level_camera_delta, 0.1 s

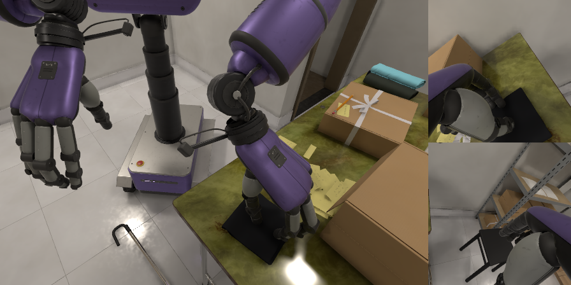R -312 441 417, 0 100 0, -9 0 -100, 168, tips 26 -19 216, 37 182 218, 7 183 219, -22 184 213, -49 181 180. L 137 563 293, 0 100 1, -78 0 63, 44, tips 37 -68 218, 37 -129 220, 7 -146 219, -17 -71 117, -37 -68 105. Camera 1355, 1 71 71, 100 -1 0

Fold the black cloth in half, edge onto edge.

R500500500500500500500t500500500i500500500 L484502514500498499503t499502500i500499500m500500500r500500500l500500500
